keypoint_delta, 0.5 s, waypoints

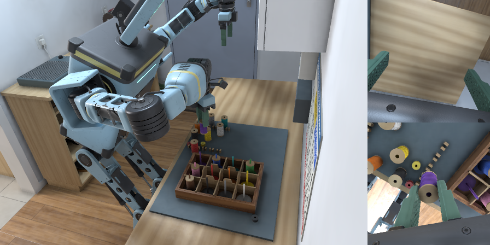R 14 609 924, 1 100 0, 47 0 -88, 25. L 152 443 1326, 0 100 0, 33 0 94, 110. Base. Camera 751, -5 55 83, 100 9 0

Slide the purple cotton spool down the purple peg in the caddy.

R481497397501499493495499504 L500500500 B500500500
